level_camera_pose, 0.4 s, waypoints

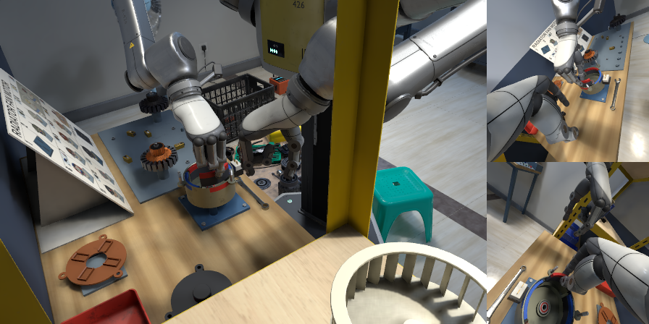R -91 439 620, 2 100 -10, 44 -9 -90, 0, tips 17 42 134, 19 57 135, 7 49 68, -12 47 60. L 11 387 539, 0 100 0, 98 0 -19, 31, tips 13 -18 134, 16 -83 135, 7 -47 80, -11 -44 71. Base. Camera 553, -5 56 82, 100 8 0
R477610405502600490544491410000t500500500i500500500m500500500r500500500 L503597385500600500598500481031t500500500i500500500m500500500r500500500 B500500500

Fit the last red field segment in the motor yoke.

R477611405502600490543490410000t505516494i501485494m500499500r500499500 Lm499501500r500501499
